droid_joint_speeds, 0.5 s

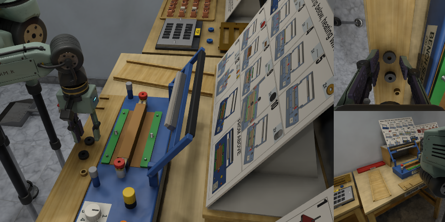R joints 111 97 -80 137 102 -92 -62, 467 -214 46, 0 0 -100, 100 -1 0, 39. Torso joints 609. Base. Camera 793 -822 660, -13 76 -64, 99 14 -4

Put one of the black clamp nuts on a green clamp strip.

[0.00, -0.03, -0.07, 0.01, -0.07, 0.02, 0.00, 0.67, 0.000, 0.000, 0.000, 0.000]
